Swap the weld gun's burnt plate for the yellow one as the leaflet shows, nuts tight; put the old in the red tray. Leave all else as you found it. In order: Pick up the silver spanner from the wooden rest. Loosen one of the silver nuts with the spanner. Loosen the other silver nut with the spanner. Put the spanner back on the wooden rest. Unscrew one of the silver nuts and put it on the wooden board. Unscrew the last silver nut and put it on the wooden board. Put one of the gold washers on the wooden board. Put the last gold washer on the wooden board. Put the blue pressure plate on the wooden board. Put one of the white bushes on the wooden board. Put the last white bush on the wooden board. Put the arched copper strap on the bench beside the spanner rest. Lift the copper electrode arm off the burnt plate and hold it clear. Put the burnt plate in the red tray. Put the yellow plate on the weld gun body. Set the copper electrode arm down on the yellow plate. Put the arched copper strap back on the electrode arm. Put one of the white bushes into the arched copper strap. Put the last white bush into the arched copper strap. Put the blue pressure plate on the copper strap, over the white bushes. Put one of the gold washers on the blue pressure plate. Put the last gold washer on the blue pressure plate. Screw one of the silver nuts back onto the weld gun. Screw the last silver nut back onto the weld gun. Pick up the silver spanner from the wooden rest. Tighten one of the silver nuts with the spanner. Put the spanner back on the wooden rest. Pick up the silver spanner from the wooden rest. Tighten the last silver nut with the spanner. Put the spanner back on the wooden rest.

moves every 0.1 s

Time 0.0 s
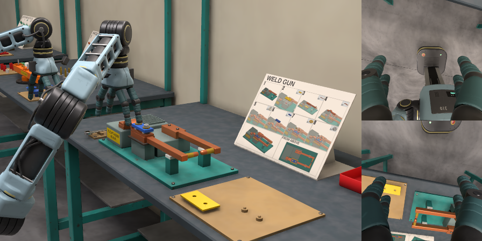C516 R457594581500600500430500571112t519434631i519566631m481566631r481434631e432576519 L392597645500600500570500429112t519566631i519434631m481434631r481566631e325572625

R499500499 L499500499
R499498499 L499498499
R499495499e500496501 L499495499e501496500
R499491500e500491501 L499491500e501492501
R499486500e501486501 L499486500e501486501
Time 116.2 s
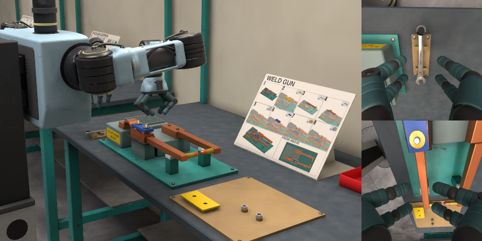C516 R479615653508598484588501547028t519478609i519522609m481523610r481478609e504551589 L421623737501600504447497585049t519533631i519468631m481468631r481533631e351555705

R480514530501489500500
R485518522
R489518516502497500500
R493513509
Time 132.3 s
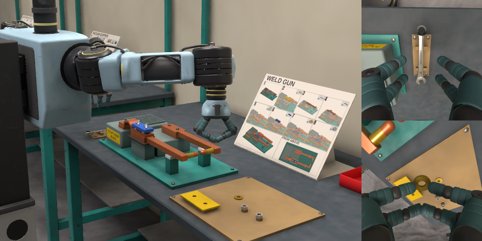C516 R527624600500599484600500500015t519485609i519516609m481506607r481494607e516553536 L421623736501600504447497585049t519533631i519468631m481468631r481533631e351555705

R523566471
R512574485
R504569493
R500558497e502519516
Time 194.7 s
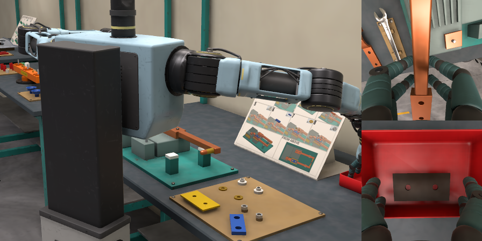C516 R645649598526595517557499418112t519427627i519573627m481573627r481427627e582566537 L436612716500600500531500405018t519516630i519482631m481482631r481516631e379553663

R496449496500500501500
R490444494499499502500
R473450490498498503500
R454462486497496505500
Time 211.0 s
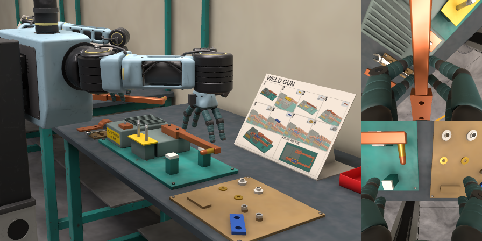C516 R519615610500600501553501415112t519427627i519573627m481573627r481427627e517556535 L447611705499600501463500407018t519516630i519482631m481483631r481516631e369550709

R551501435 L537494437500523499500e548492500
R550502436 L537494437499523499500e551492497
R546510441 L537494438500523499500e553494494
R539518450 L537493438500522500500e556494490
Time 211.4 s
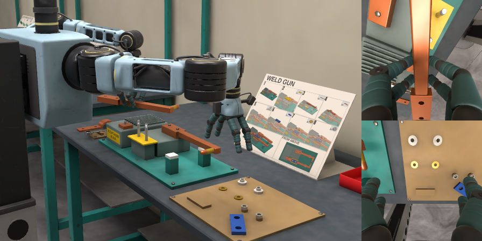C516 R535617591499600501553501415112t519427627i519573627m481573627r481427627e511557518 L459611685499600501440500420018t519516630i519482631m481483631r481516631e385548709

R526526466 L537494439500522500500e557494486
R513528481 L537495439499522499500e558495481
R504521491 L536496441499522499500e557498477
L534498443499520499500e554500474
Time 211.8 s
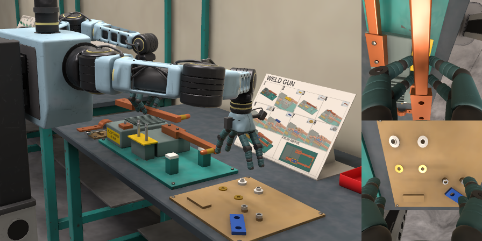C516 R541626584499600500553501415112t519427627i519573627m481573627r481427627e509558514 L472612665499600501422500437018t519516630i519482631m481483631r481516631e404547703

L528503452500515499500e543503477
L521508462500510499500e535505479
L515512473e525507484
L510512481e518507488
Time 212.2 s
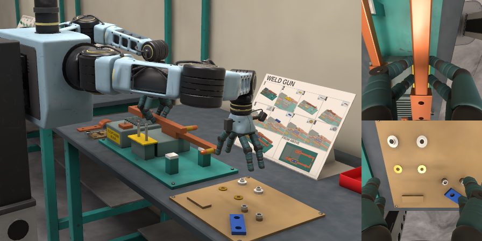C516 R541626584500600501553501415112t519427627i519573627m481573627r481427627e509559514 L480616652499600501415499447018t519516630i519482631m481482631r481516631e417548696

L505508489e512507492
L502502495e507503495
Le501500499
hold
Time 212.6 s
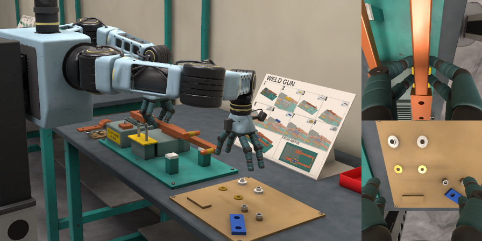C516 R541626584500600500553501415112t519427627i519573627m481573627r481427627e509559514 L481619650499600501416500446018t519516630i519482631m481482631r481516631e419550694

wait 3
R498499500
R497499501 L497494501
R496499502 L496494502
R496498502 L496494502
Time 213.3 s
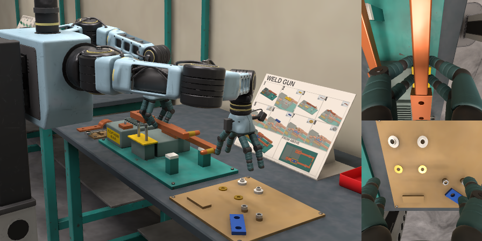C516 R541626584500600501553501415112t519427627i519573627m481573627r481427627e509559515 L481619650499600501416500446018t519516630i519482631m481483631r481516631e419550694

hold
hold
L498494500
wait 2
Rt500501500i500499500r500501500
Rt500503502i500497502m500498502r500502502
Rt500505503i500495503m500495503r500505503
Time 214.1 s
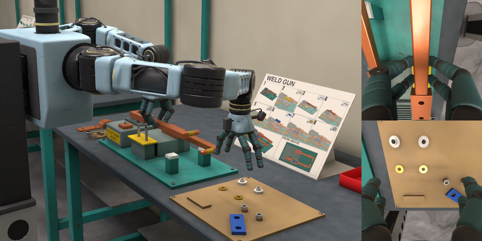C516 R540626585500600501553501415112t519428627i519573628m481573627r481428627e509559515 L480619651499600501416500446018t519516630i519482631m481483631r481516631e419550694

Rt500506504i500494504m500494504r500506504
Rm500495503
hold
hold
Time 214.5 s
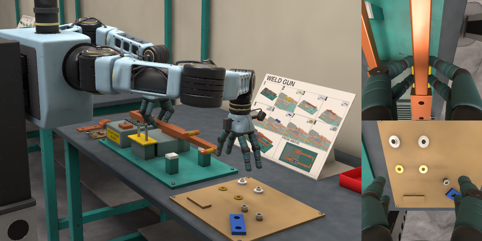C516 R540626585500600501553501415112t519434631i519566631m481566631r481433631e509559515 L480619651499600501416500446018t519516630i519482631m481483631r481516631e419550694

Ri500499500m500499500
hold
L498496500500501499500
L498498499501502499500
L498501499
L498501499
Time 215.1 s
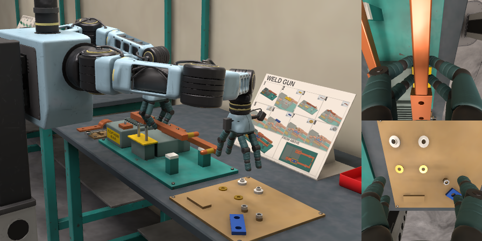C516 R540626585500600501553501415112t519434631i519566631m481566631r481433631e509559515 L480620651500600501415501448018t519516630i519482631m481483631r481516631e419550694

L498501500
L498501500
hold
hold
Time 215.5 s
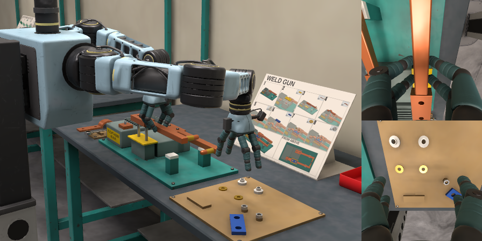C516 R540626585500600501553501415112t519434631i519566631m481566631r481433631e509559515 L480622651500600501415501448018t519516630i519482631m481483631r481516631e419552694

L498495499
hold
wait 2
L498500500501500499500
L498506500
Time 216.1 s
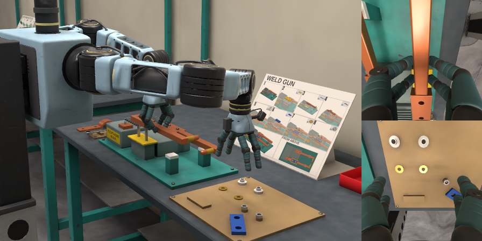C516 R540626585500600501553501415112t519434631i519566631m481566631r481433631e509559515 L481623651500600502415501448018t519516630i519482631m481483631r481516631e419552694

L497506500
hold
L497497499
hold
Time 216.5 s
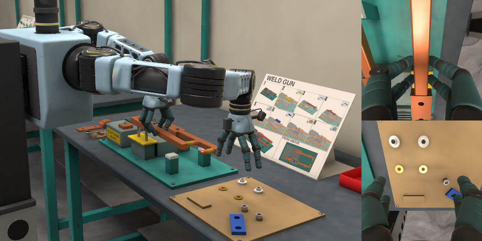C516 R540626585500600501553501415112t519434631i519566631m481566631r481433631e509559515 L480626651500600503415502448018t519516630i519482631m481482631r481516630e420553694

L498496500
L498495500499500499500
hold
hold
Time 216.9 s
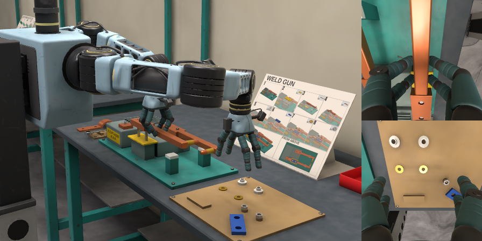C516 R540626585500600501553501415112t519434631i519566631m481566631r481433631e509559515 L480626651501600502415501448018t519516630i519482631m481482631r481516631e419553694

R499503503499496501500t500512500i500488500m500488500r500512500 L498501500
R500507507499491501500 L498510500
R502511510499486502500t500511500i500489500m500489500r500512500 L498518500
R503513512499484502500t500510499i500490499m500490499r500511499 L499520500
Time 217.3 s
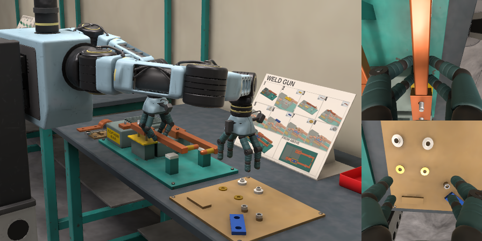C516 R541629587498600499562501421092t519446631i519554632m481554631r481446631e511559517 L480631651501600502415501448018t519516630i519482631m481482631r481516631e420555694

R503513513498483502500t500511500i500490500m500489500r500511500 L498516500
R502514513498483502500t500511495i500489497m500489496r500512495 L498515500t500483493i500525488m500525488r500475488
R502513513498483501500t500512487i500489490m500488489r500513488 Lt500494498i500509497m500509497r500491497
R502514513498483501500t500516482i500486485m500485484r500517482 L498503500t500501500i500499500m500499500r500501500
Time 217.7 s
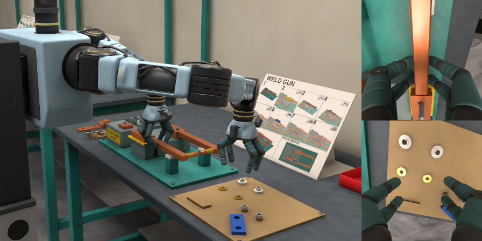C516 R543634591496600496576501435063t519462623i519541627m481540626r481461625e513561524 L480637651501600502415502448019t519516631i519481631m481481631r481517631e421558693

R503514513498483501500t500513485i500485483m500485484r500514484 Lt500503500i500497500m500497500r500503500
R503514513498483501500t500510489i500488486m500488487r500511488 L498500500t500505500i500496500m500496500r500505500
R504514513498483501500t500504496i500491490m500491491r500507492 Lt500514500i500488500m500488500r500514500
R503514513497482501500t500503497i500497496m500498496r500502497 L498499500t500512500r500512500
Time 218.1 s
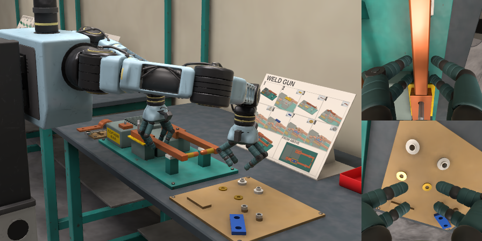C516 R544638595495600493586501449037t519474610i519527612m481526612r481474611e516563531 L480637651501600502415502448030t519522631i519476631m481477631r481522631e421559693

R503514513497482501500t500502499i500497498m500498498r500502498 L498494500i500493500m500493500r500508500
R503513514497483500500r500502500 L498488500
R503513514498483500500t500504498i500494497m500494497r500506497 L498481500
R503514513498483500500t500501499i500498499m500498499r500502499 L498474501t500502500i500498500m500497500r500503500
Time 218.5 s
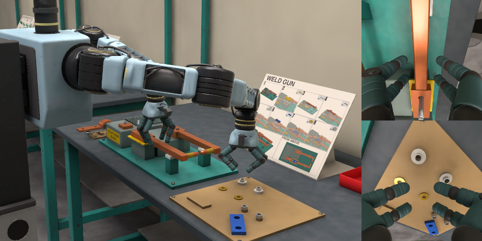C516 R546644600496599488595501470030t519477609i519523609m481523609r481478609e517565539 L480633651501600502415502448046t519531631i519469631m481470631r481530631e420557694

R503514513497483500500i500500499m500500499r500499500 L495461506500497501500e492478505
R503513513497483500500t500498501i500502501m500502501 L491451515500494500500i500498500
R502512512497484500500t500499501r500498501 L482457534500487500500
R501511511498486500500 L473472554500480501500
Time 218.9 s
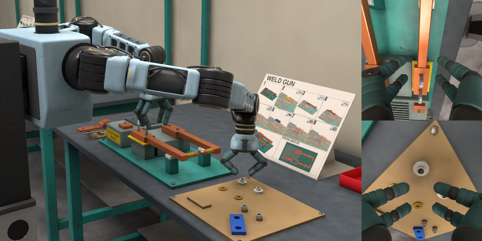C516 R547649604497599484599501489032t519476609i519524609m481524609r481476609e517568547 L477619657501600502420502441049t519532631i519468631m481467631r481533631e415550697

R500507508499490499500 L466487568499475501500
L463495574499472501500
L461498575500471501500
L461499574500471501500
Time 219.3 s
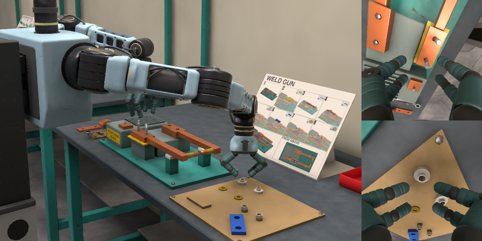C516 R547650605499599483600500495032t519476609i519524609m481524609r481476609e517569549 L466617681501600501441501419049t519532631i519468631m481467631r481533631e397549706

R499499499500500500500 L462500574500471501500e448501511
L462501575500471500500
L462500576501471500500
L461500576501472501500
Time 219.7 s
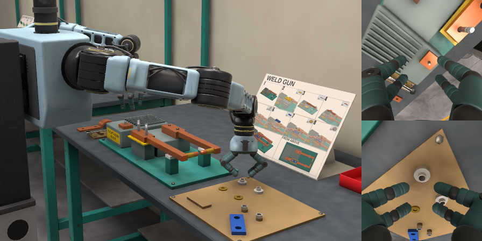C516 R547650605499599483600500495032t519476609i519524609m481524609r481476609e517569550 L454617706501600500471500404049t519532631i519468631m481467631r481533631e379550709

L461500575501472501500
L462500575500472501500
L462500575500471500500
L462500575501471500500e488503499
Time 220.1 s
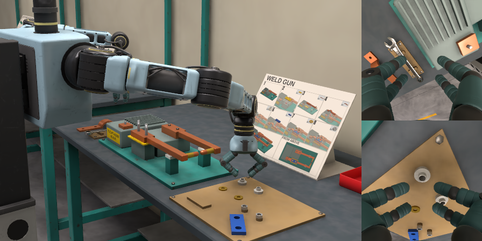C516 R547650605499599483600500495032t519476609i519524609m481524609r481476609e517569550 L443617731500600499502499400049t519533631i519467631m481467631r481533631e370552709

L461500575501471500500e496500500
L461500575501471501500
L461501575501471501500
L463506572501472500500
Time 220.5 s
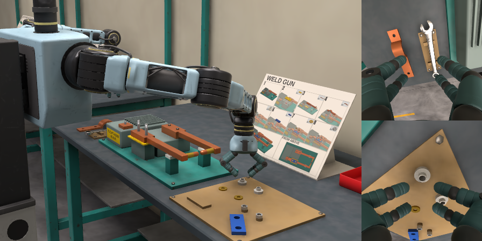C516 R547650606499599483600500495032t519476609i519524609m481524609r481476609e517568550 L431617756500600499535499406049t519533631i519467631m481467631r481533631e369553709

L469524560502477500500
L476543545502482500500
L484557527502489501500
L491559513
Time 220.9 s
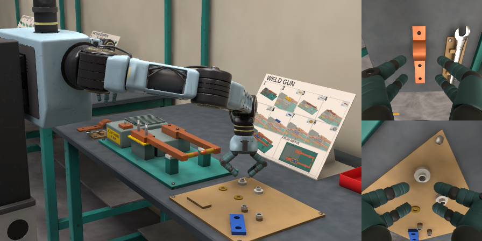C516 R547650606499599483600500495032t519476609i519524609m481524609r481476609e517568549 L424631771500600498552498415049t519533631i519467631m481467631r481533631e378559710

L496551504
L498539500
L499523499
L499511498
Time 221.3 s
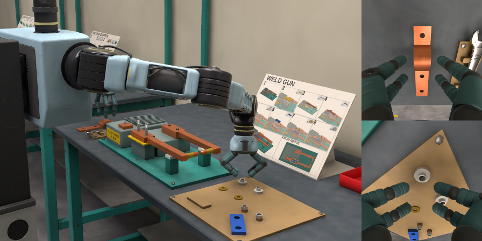C516 R547650606499599483600500495032t519476609i519524609m481524609r481476609e517568549 L423643771500600499553499415049t519533631i519467631m481467631r481533631e384566709

hold
hold
hold
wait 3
R501500498 L500499497
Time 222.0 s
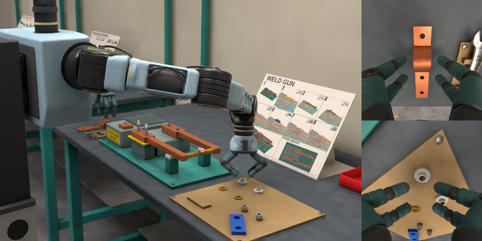C516 R547650606499599483600500495032t519476609i519524609m481524609r481476609e517568550 L423644771500600500553500415049t519533631i519467631m481467631r481533631e384566709

hold
hold
hold
hold
L499508498
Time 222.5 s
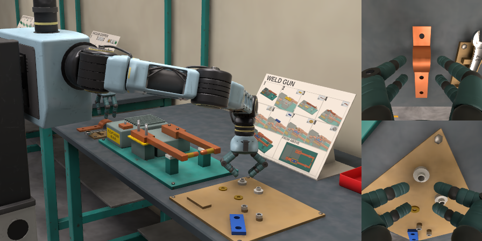C516 R548650605499599483600500495032t519476609i519524609m481524609r481476609e517569550 L423644771500600500553500415049t519533631i519467631m481467631r481533631e383566709

L499518497
L499524497
L499523498t500495500i500505500m500505500r500495500
L499515498
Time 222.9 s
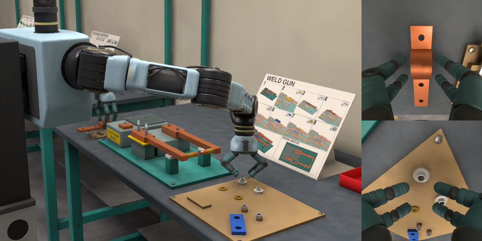C516 R548650605499599483600500495032t519476609i519524609m481524609r481476609e517569550 L423651771500600500553500415045t519530631i519469631m481469631r481531631e387570708

Li500505500m500505500r500495500
Lt500495500i500505500m500505500r500495500
Li500505500m500505500r500495500
Lt500496500i500505500m500505500r500495500
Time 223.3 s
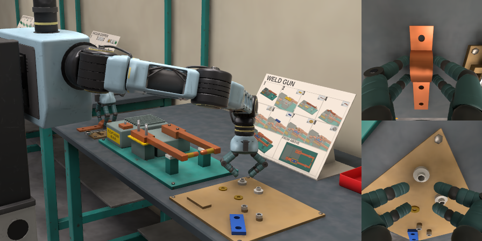C516 R548650605499599483600500495032t519476609i519524609m481524609r481476609e517569549 L423652771500600500553500415035t519525631i519474631m481474631r481525631e388572707

Lt500496500i500502500m500505500r500495500
Lt500499500m500501500r500499500
Lt500492498i500515496m500514496r500486496
Lt500483494i500528489m500528489r500473489
Lt500477491i500536483m500536483r500465483
L499494497t500478491
L499488497m500534483
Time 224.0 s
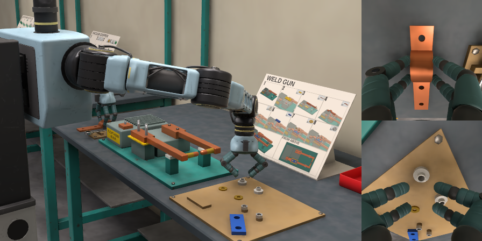C516 R548650605499599483600500495032t519476609i519524609m481524609r481476609e517569550 L423653771500600500553500415030t519522630i519477631m481477631r481523631e388572707

L499476498
L499463498
L499446497
L499431496500499500500
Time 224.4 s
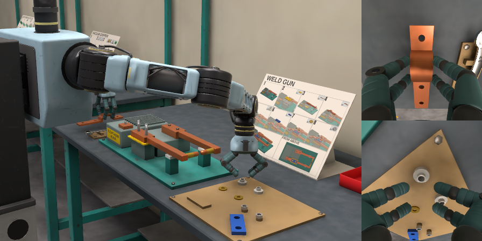C516 R548650606499599483600500495032t519476609i519524609m481524609r481476609e517568549 L423643771500600500553500415030t519522630i519477631m481477631r481523631e382566709

L501422492500497500500
L505421485499492500500e482466500
L512431469499483501500e480469498
L518445452499474501500
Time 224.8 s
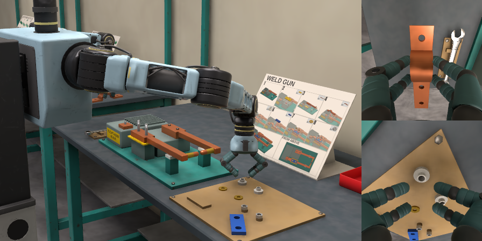C516 R548650605499599483600500495032t519476609i519524609m481524609r481476609e517568549 L425619768501600501559500420030t519522630i519477631m481477631r481522631e373554710

L524465437498465501500
L528480429498460501500
L530491425498457501500
L531495424498456500500
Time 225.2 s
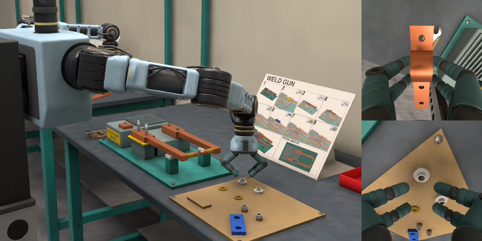C516 R548650605499599483600500495032t519476609i519524609m481524609r481476609e517569549 L433611747500600501587500451030t519522630i519477631m481477631r481522631e366551709

L531497424498456500500
L531497424497456500500e512494501
L531498423497456500500e517491501
Re500498503 L530498423497456500500
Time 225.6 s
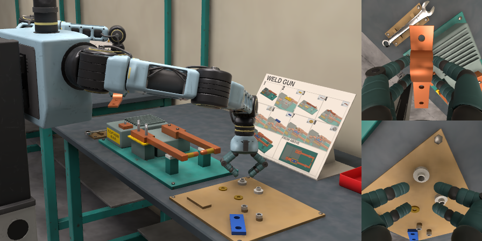C516 R548650605499599483600500495032t519476609i519524609m481524609r481476609e517569550 L443611722500600500600500499030t519522630i519477631m481477631r481522631e367549709

L529498425497457500500
L528499428498460499500
L524503439498468499500
L519507451498478499500
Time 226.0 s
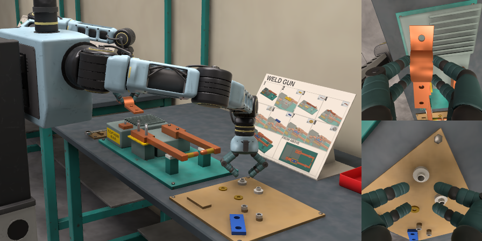C516 R548650605499599483600500495032t519476609i519524609m481524609r481476609e517568550 L452611699501600499590499543030t519522630i519477631m481477631r481522631e376546709

L513511464498488500500
L510512473
L506508483
L502503491499499499500
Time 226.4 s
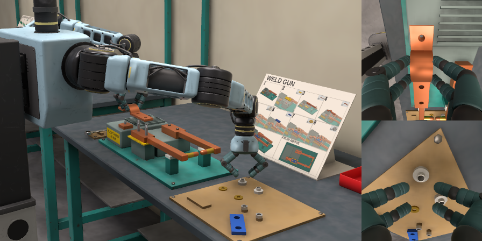C516 R548650605499599483600500495032t519476609i519524609m481524609r481476609e517568550 L457615689501600498585500553030t519522630i519477631m481477631r481522631e382547709

hold
hold
L499498499
hold
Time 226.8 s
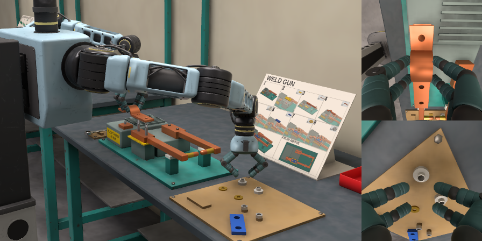C516 R548650605499599483600500495032t519476609i519524609m481524609r481476609e517568550 L457616689502600498585500553030t519522630i519477631m481477631r481522631e382547709

hold
hold
L499498500
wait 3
L499502499499501500500
L499505500
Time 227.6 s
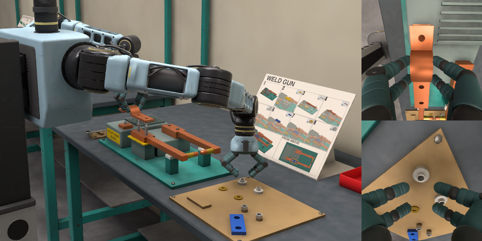C516 R548650605499599483600500495032t519476609i519524609m481524609r481476609e517568550 L457616689502600498585500553030t519522630i519477631m481477631r481522631e382547709

L499507500
L498507500
L498505499
L499504499
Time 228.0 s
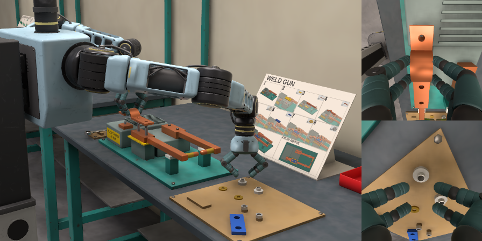C516 R548650605499599483600500495032t519476609i519524609m481524609r481476609e517568550 L457619689501600497585500552029t519522630i519477631m481477631r481522631e383548709

hold
L499500499
hold
hold
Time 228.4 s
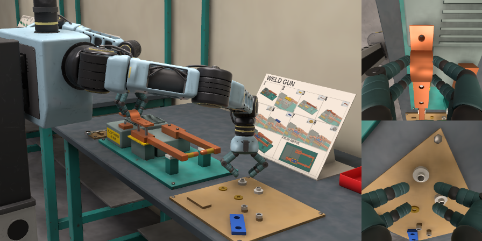C516 R548650605499599483600500495032t519476609i519524609m481524609r481476609e517568550 L457620689501600497585500552029t519522630i519477631m481477631r481522631e383549709

hold
L499506499
L499513499
L499518499
L499517499
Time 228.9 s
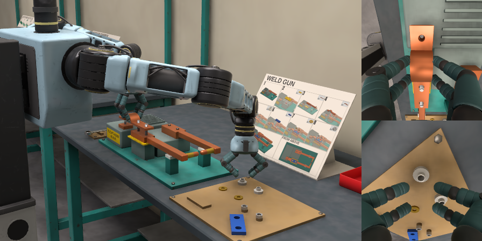C516 R548650605499599483600500495032t519476609i519524609m481524609r481476609e517568550 L457624689501600497585500552030t519522630i519477631m481477631r481522631e384550709

L499514499
L499512499
L499507499
hold
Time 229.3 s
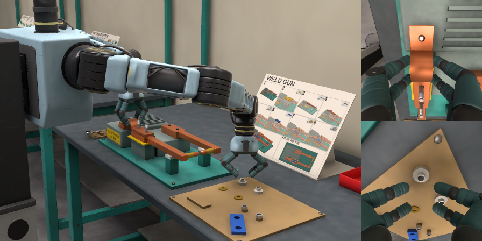C516 R548650605499599483600500495032t519476609i519524609m481524609r481476609e517568550 L457629689501600497585500552029t519522630i519477631m481477631r481522631e385552709

hold
hold
R499507499 L499501499500500500500t500489497i500519494m500519494r500482494
R498514499 Lt500501500i500500501m500499500r500500501
